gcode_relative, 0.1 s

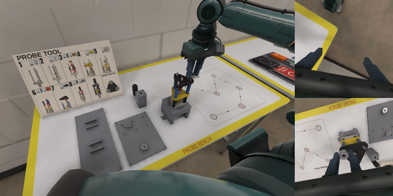R 411 -374 1054, 0 0 -100, 1 100 0, 25. L 278 361 967, 0 0 -100, -29 96 0, 110. Base. Head -26 46. Camera 102 -35 1357, 63 -30 -72, -43 -90 0

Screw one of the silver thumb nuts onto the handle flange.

T1 G91 G1 X0.2 Y0.3 Z-0.7 A0.0 B0.0 C0.0 S0.0
